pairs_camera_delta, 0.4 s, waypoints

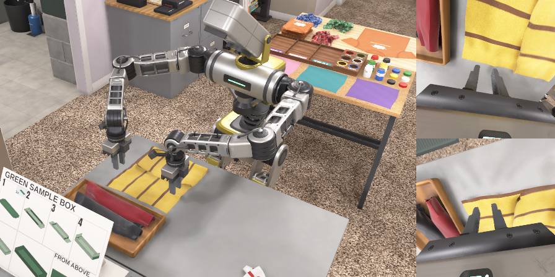R -341 95 1634, -5 80 60, 49 -50 71, 27. L -117 178 1539, -4 80 59, 48 -50 72, 27. Base. Camera 1952, 5 -80 -59

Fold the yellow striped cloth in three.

R: position x=-30 y=+45 z=-21 rotation rx=-0.1 ry=-1.6 rz=-1.0 grip=+6 | L: position x=-29 y=+46 z=-21 rotation rx=-0.3 ry=+0.4 rz=+0.9 grip=+2 | base forward=+0 left=+0 turn_left=+0.0
